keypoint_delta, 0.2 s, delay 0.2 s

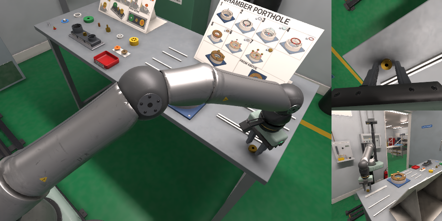R 304 593 359, 0 100 0, -40 0 92, 37. Base. Camera 621, 2 76 65, 100 -2 0

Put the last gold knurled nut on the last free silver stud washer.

R500512500501501500500501500 B500500500
